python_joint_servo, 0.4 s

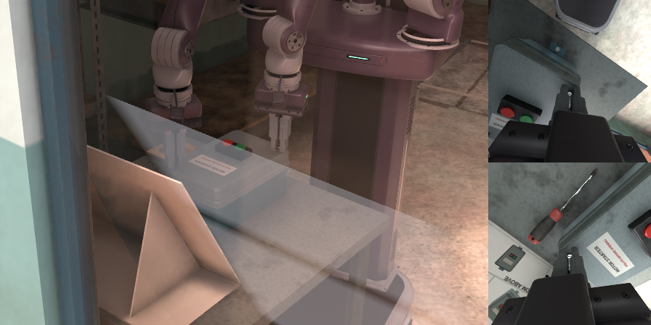R joints -5 44 27 65 0 44 139, 543 -144 117, 0 0 -100, -72 69 0, 8. L joints -31 28 31 97 0 24 -140, 381 0 117, 0 0 -100, -17 99 0, 8. Torso joints 709. Base. Camera 1707 577 827, -79 -39 -46, -45 89 2
right.servo_j([-0.093, 0.768, 0.478, 1.135, -0.002, 0.762, 2.434])
right.gripper.move(0.008)
left.servo_j([-0.536, 0.493, 0.535, 1.693, 0.002, 0.424, -2.436])
left.gripper.move(0.008)
torso.move(0.709)
base.move(0.000, 0.000, 0.000)

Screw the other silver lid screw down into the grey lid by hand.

right.servo_j([-0.094, 0.764, 0.480, 1.140, -0.008, 0.755, 2.868])
right.gripper.move(0.023)
left.servo_j([-0.537, 0.492, 0.535, 1.689, 0.001, 0.429, -2.853])
left.gripper.move(0.023)
